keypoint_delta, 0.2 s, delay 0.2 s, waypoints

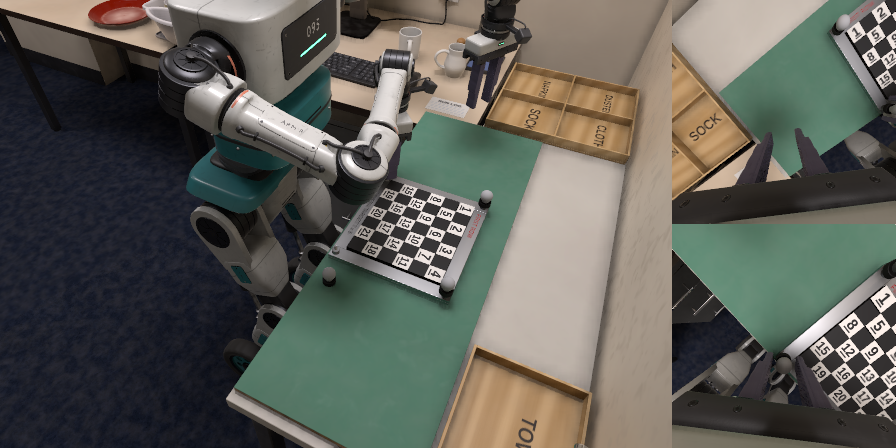R 120 732 892, 1 100 -1, 23 -1 -97, 41. L 349 641 1041, 0 100 0, -83 0 -55, 40. Base. Camera 788, 0 72 69, 100 1 0

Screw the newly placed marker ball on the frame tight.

R500500500473500486526500514 L500500500500500500500500501 B500500500
